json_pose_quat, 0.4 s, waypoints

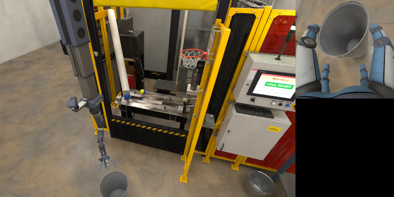R 250 239 489, 53 60 -59, -26 -55 -79, 150, tips 0 -86 147, 86 0 147, 0 86 147, -86 0 147. Base. Camera 954 1041 2207, -74 -32 -60, -40 92 1
{"arm": {"position": [0.250, 0.239, 0.489], "rotation": [0.406, -0.859, 0.242, -0.195], "gripper": 0.150, "thumb": [0.000, -0.086, 0.147], "index": [0.086, 0.000, 0.147], "middle": [0.000, 0.086, 0.147], "ring": [-0.086, 0.000, 0.147]}, "base": [0.000, 0.000, 0.000]}

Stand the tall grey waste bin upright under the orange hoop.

{"arm": {"position": [0.265, 0.259, 0.395], "rotation": [0.412, -0.857, 0.247, -0.186]}}
